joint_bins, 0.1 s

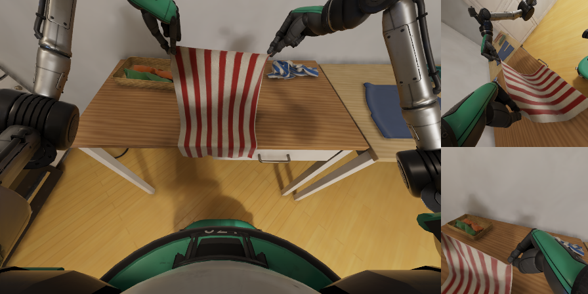R joints 53 42 -24 106 62 -75 47, 571 -145 1101, 7 57 -82, 100 0 9, 0, tips 8 45 123, 19 42 123, 6 44 64, -10 43 56, -22 42 51. L joints 73 25 -28 77 78 -102 -58, 571 137 1102, 20 0 -98, 4 100 1, 0, tips 14 -38 126, 17 -51 125, 7 -45 63, -10 -43 56, -22 -41 51. Torso joints 266. Base. Head 0 52. Camera 117 0 1306, 53 0 -85, 0 -100 0

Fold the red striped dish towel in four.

132 125 126 121 127 129 124 0 128 128 128 128 128 128 128 128 128 128 128 128 128 128 128 132 126 127 120 126 130 123 1 128 128 128 128 128 128 128 128 128 128 128 128 128 128 128 128 128 128 128 128 128
